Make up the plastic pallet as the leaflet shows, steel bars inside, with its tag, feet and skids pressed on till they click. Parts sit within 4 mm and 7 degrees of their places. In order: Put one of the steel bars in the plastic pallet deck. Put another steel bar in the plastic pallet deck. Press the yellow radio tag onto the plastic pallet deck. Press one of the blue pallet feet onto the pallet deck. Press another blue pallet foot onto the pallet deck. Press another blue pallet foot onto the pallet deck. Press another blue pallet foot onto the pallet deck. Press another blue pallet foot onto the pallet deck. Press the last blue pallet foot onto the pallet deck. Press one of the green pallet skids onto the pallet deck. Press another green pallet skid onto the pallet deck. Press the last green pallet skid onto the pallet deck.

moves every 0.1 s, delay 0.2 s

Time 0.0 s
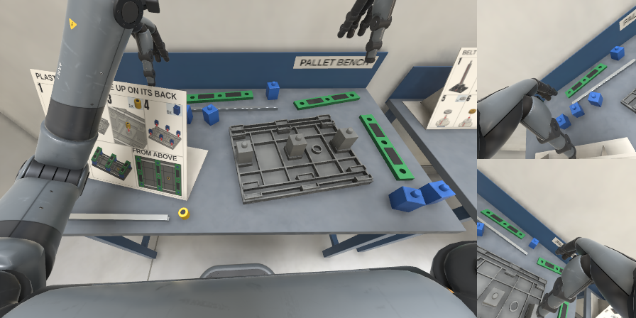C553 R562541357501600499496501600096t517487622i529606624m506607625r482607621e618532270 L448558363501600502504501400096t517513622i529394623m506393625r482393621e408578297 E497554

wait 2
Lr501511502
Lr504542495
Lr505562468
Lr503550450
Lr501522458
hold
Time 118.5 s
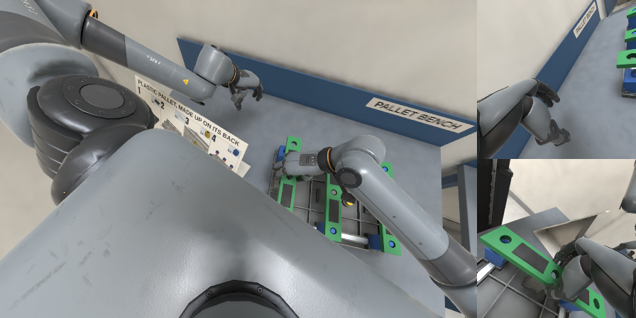C567 R536638291501600501403500523042t516517623i526575625m506575625r487542556e604590211 L506628358503600500420502439060t516492624i527415625m506415625r487460566e411534331 E536568

R500506499
L500500500
hold
hold
R500503500499500500500
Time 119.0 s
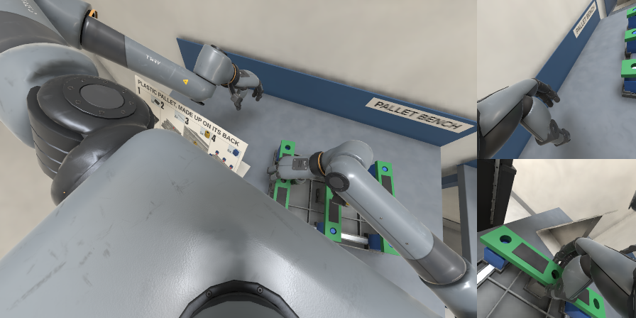C567 R534642290501600501402501522042t516517623i526575625m506575625r487542556e603591211 L506629358503600500420502439060t516492624i527415625m506415625r487460566e410534331 E536568

R500505500
R500506500
R500505500
R500505500
R501505500
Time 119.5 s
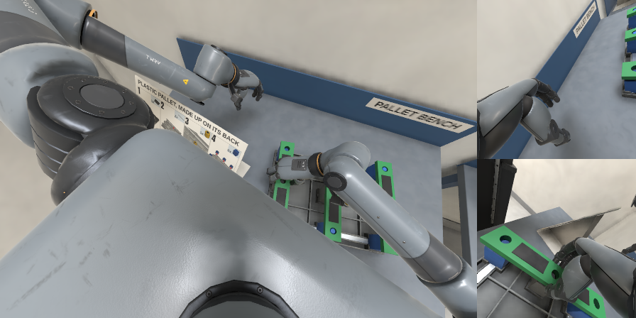C567 R534644290501600500402501522042t516517623i526575625m506575625r487542556e602592211 L506629358503600500420502439060t516492624i527415625m506415625r487460566e410534331 E536568

R501505500
R500506500
R500506500
R500507499
hold
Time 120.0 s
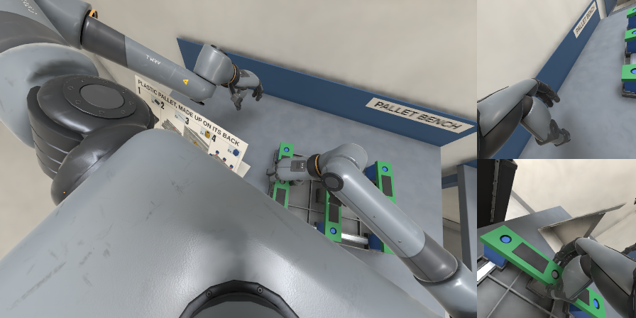C567 R535647291501600500402500522042t516517623i526575625m506575625r487542556e602592211 L506628358503600500420502439060t516492624i527415625m506415625r487460566e410534331 E536568

hold
R501504499
R501501499
R501499500
R501497500
hold
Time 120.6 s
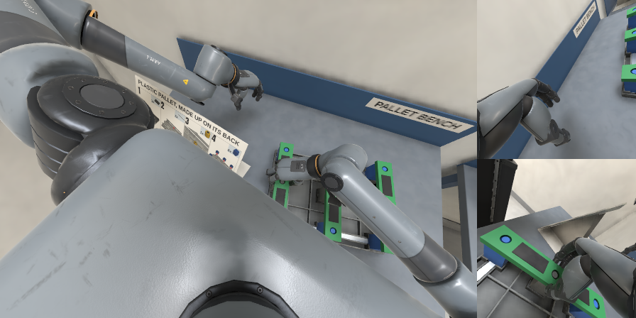C567 R535646290500600500402500522042t516517623i526575625m506575624r487542556e602592211 L506629358503600500420502439060t516492624i527415625m506415625r487460566e411534331 E536568

hold
R500499500t502523495i499487497m500488496r500501500
R500501500t500508499i500496499m500496499
Rt500499500i500501500m500501500r500499500
Rt500499500i500501500m500501500r500499500
R501500500t500499500i500502500m500502500
R501498500t500498500i500502500m500502500
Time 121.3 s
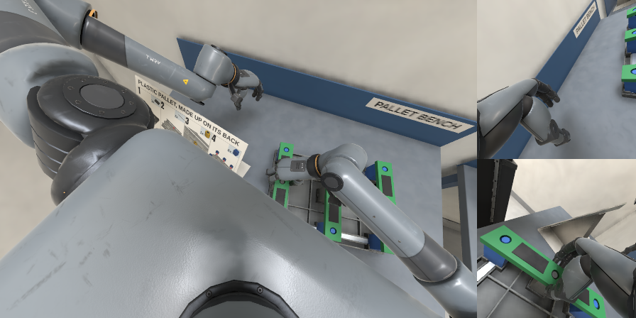C567 R534646290501600500402500522045t516515624i526577625m506577625r487542556e602592211 L506628358503600500420502439060t516492624i527415625m506415625r487460566e410534331 E536568

R501492500t500495500i500505500m500505500r500500502
R500485500t500492500i501509500m500509500r500499505
R500478499t501495500i501506500m500506500r500499505
R501473499i500502500r500499506
R501468500r500500505
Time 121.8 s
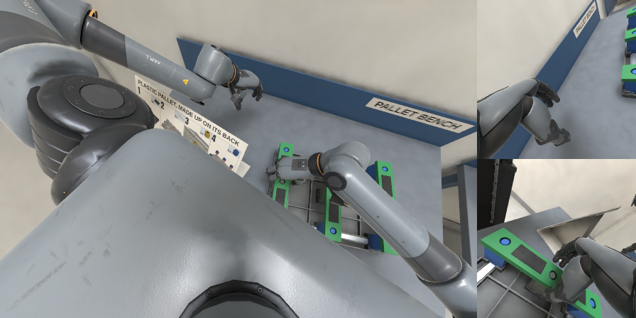C567 R535642290501600500402501522059t516509624i527585625m506585625r487541560e603591212 L506629358503600500420502439060t516492624i527415625m506415625r487460566e410534331 E536568

R500466499r500500504
R500470499
R500476500m500499500
R499482500
R499487500500500500500
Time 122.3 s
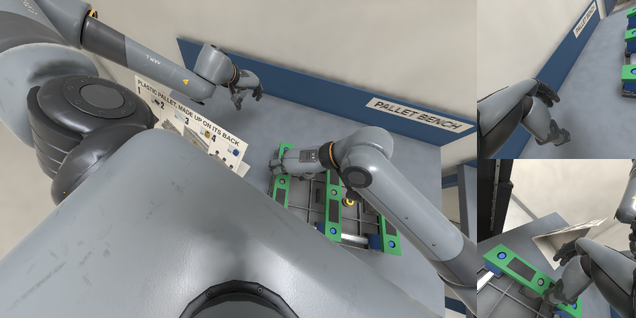C567 R535626290501600500402501522061t517508624i527585625m506586625r487540566e607586214 L506629358503600500420502439060t516492624i527415625m506415625r487460566e410534331 E536568

R500494500
R500498500
hold
hold
hold
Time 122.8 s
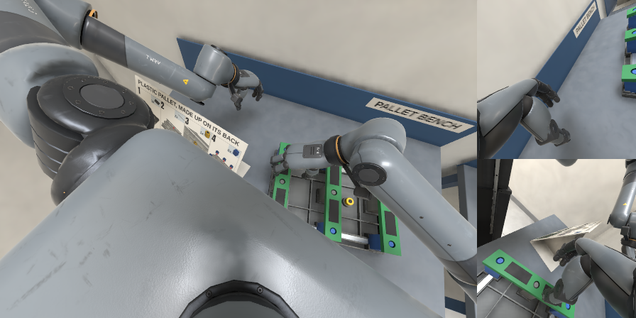C567 R535621290501600500402501522061t517508624i527585625m506585625r487540566e607585215 L506629358503600500420502439060t516492624i527415625m506415625r487460566e410534331 E536568

hold
hold
hold
hold
hold
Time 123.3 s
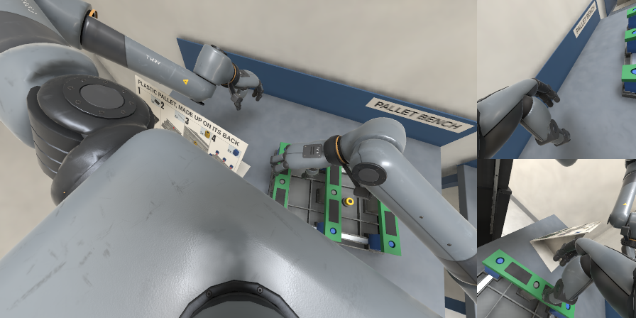C567 R535621290501600500402501522061t517508624i527585625m506585625r487540566e607585215 L506629358503600500420502439060t516492624i527415625m506415625r487460566e410534331 E536568

hold
hold
hold
hold
hold
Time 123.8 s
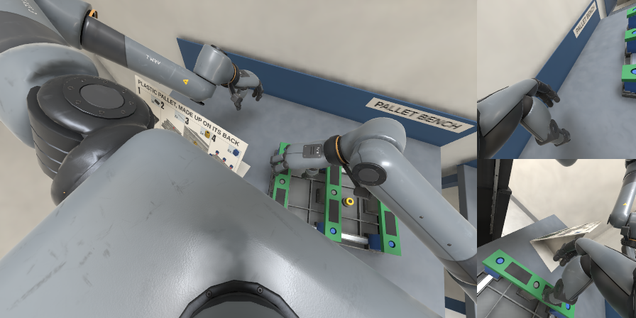C567 R535621290501600500402501522061t517508624i527585625m506585625r487540566e607585215 L506629358503600500420502439060t516492624i527415625m506415625r487460566e410534331 E536568

done
